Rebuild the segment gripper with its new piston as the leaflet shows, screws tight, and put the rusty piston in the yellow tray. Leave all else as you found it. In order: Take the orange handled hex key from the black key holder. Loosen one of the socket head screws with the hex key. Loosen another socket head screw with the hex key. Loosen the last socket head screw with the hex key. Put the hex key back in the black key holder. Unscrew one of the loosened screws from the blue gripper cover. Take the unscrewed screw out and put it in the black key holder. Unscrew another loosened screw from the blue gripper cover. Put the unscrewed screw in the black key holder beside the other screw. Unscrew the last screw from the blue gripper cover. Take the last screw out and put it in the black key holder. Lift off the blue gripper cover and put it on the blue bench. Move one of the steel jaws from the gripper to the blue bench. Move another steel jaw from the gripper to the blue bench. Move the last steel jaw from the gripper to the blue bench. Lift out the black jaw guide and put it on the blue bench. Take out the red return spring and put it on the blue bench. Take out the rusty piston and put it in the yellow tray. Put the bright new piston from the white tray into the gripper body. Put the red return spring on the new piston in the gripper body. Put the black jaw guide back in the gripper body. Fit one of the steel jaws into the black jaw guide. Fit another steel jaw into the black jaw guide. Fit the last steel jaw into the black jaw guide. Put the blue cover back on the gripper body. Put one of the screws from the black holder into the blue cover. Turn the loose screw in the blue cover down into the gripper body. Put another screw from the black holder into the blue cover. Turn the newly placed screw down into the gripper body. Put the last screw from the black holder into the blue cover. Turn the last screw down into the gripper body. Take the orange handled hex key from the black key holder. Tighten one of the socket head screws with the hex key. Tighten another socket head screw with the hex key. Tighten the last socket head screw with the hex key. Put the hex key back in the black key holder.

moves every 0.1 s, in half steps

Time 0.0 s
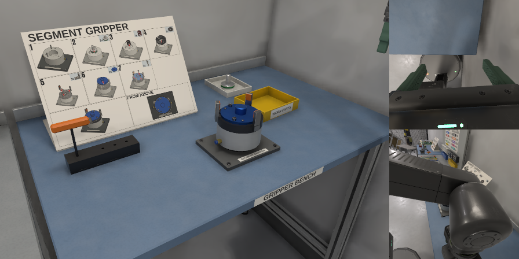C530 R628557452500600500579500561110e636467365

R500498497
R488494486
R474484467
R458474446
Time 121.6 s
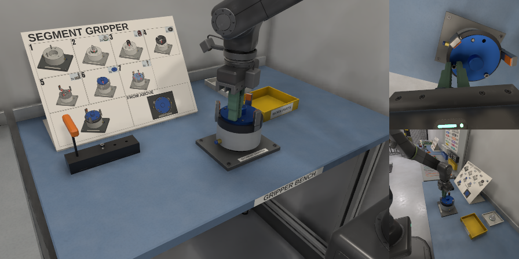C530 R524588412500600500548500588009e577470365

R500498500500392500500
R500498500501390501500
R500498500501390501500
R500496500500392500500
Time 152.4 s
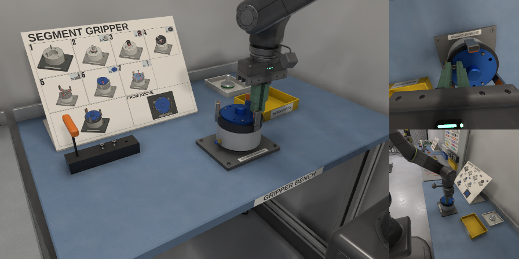C530 R539588421500600500411500454009e583468368

hold
hold
hold
R501500499
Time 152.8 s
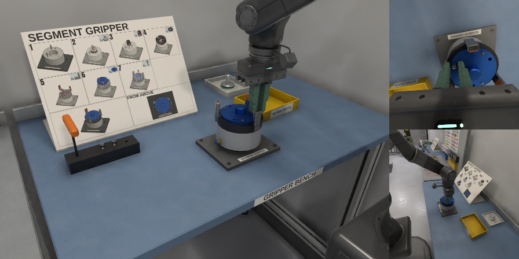C530 R539588422500600500411500454015e583468368

R501500499500508500500
R501498499500546500500
R503496500500586500500
R503496500500604500500
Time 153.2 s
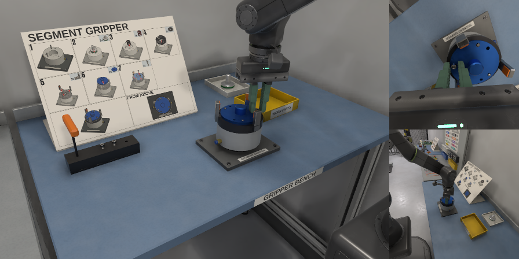C530 R539588422500600500400500495015e583468368

R503498500500608500500
R501500499500608500500
R501500499500608500500
R501498499500608500500
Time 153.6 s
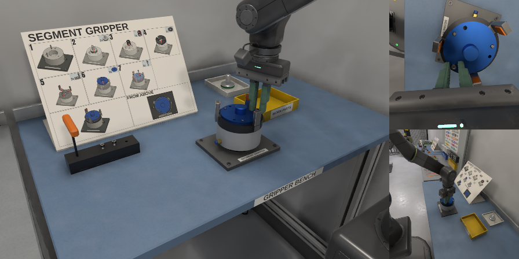C530 R539588421500600500420500561015e583468368

R501498499500608500500
R500498500500608500500
R500500500500608500500
R501500499500610500500
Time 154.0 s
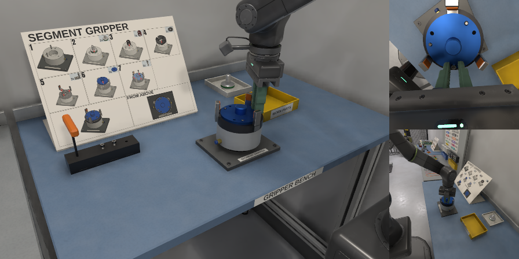C530 R539588422500600500489500599015e583468368

R501500499500610500500
R501498499501608501500
R501500499500608500500
R501500499500608500500
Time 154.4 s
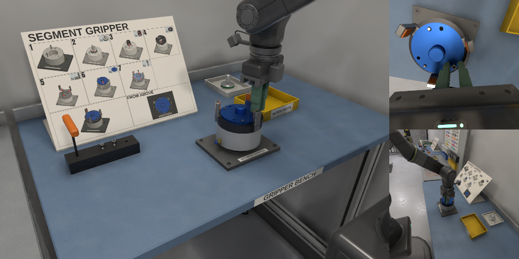C530 R539588421500600500572500570015e583468367

R501500501500608500500
R503498500500608500500
R501498499500608500500
R501498499501608501500
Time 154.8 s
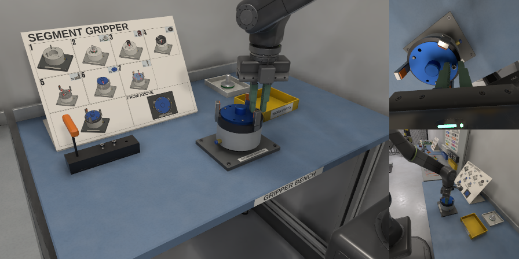C530 R539588422501600500600499497015e583468368

R501498499501608501500
R501500499499610501500
R501500499499610501500
R500500500500608500500
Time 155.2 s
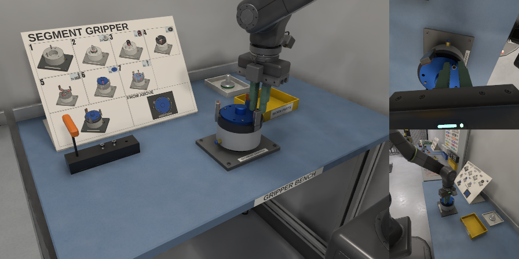C530 R539588421500600500566500425015e583468367

R500498500500608500500
R501500499500608500500
R501500499500608500500
R501500499500608500500
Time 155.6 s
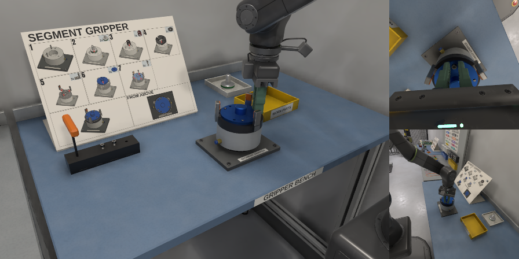C530 R539588421500600500492500400015e583468368

R500500500500602500500
R501500499500564500500
hold
hold
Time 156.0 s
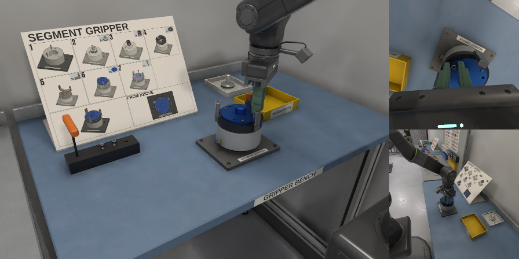C530 R539588421500600500455500411015e583468368

R500498500501500501500
hold
hold
R503500500500500500485
hold
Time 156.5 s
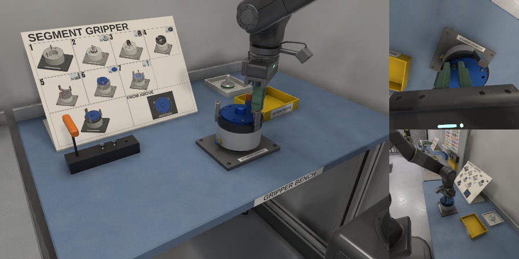C530 R539588421500600500455500411015e583468367

hold
hold
R501500499500492500500
R501498499500454500500
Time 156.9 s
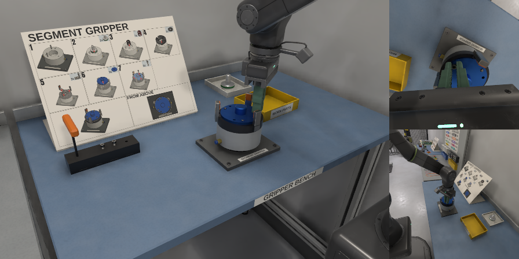C530 R539588421500600500457500410008e583468367

R500498500500414500500
R501498499501396499500
R501498499501394499500
R501498499500392500500
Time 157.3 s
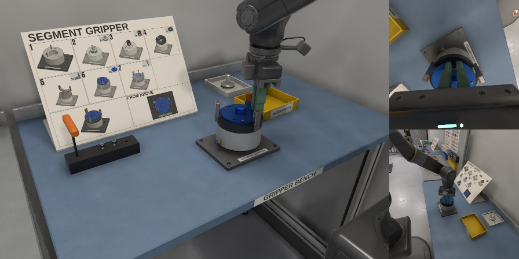C530 R539588421500600501516500401008e583468367

R501498499500392500500
R501498499500392500500
R500498500500390500500
R500498500499390499500
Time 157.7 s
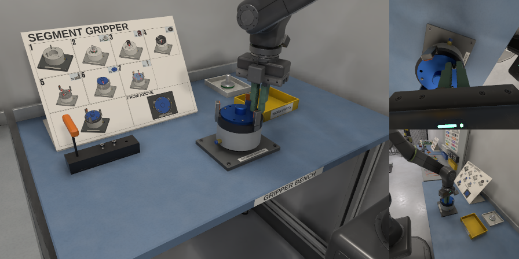C530 R539588421500600501582500443008e584468367

R501498501500392500500
R501498501500392500500
R501498501500392500500
R501498501500392500500
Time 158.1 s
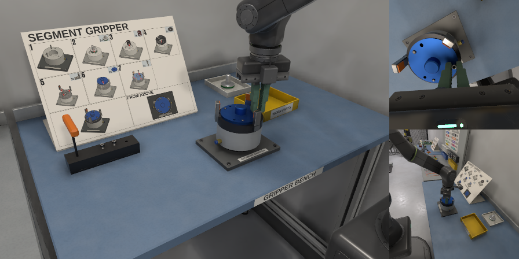C530 R539588421500600500598500520008e583468368

R501498501501392501500
R501498501501392501500
R501498501501392499500
R501498501501390499500
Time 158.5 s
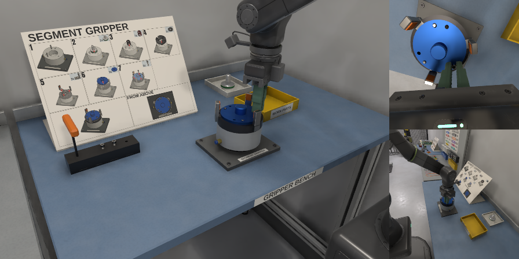C530 R539588421500600500545500590008e583468368

R501498501500390500500
R501498501501392501500
R501498501501392501500
R501498501500392500500
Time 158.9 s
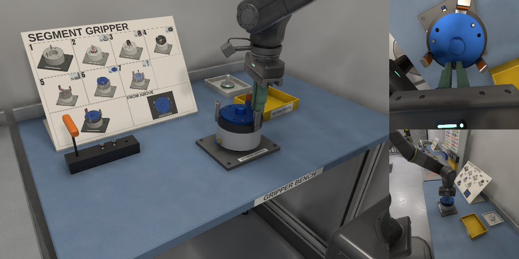C530 R539588421500600500475500597008e584468367

R501500501500392500500
R503500500501392501500
R503500500501392501500
R503500500501390499500
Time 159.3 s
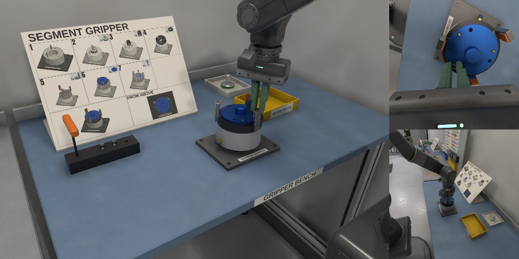C530 R539588421499600500409499540008e584468367

R500500500501390499500
R500500500500392500500
R500500500500400500500
R503500500500436500500
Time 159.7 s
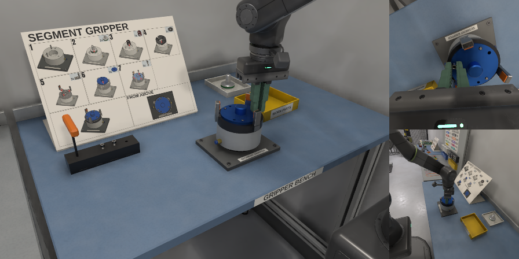C530 R539588421500600500404500472008e583468368

hold
hold
hold
R503500500500500500514
R501500499500500500507
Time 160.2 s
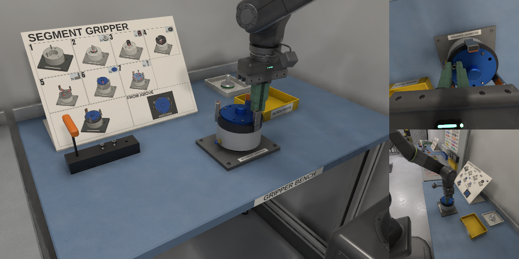C530 R539588421500600500411500454008e583468368

hold
hold
hold
hold
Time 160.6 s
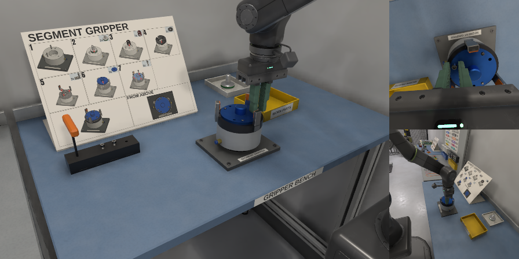C530 R539588421500600500411500454015e583468368

R501498501
hold
R501500499501524501500
R501500499501566501500
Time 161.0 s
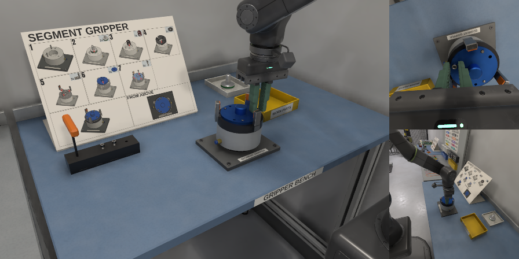C530 R539588422500600500408500460015e583468368

R501500499500598500500
R501500499500608500500
R501500499500608500500
R501498499500608500500
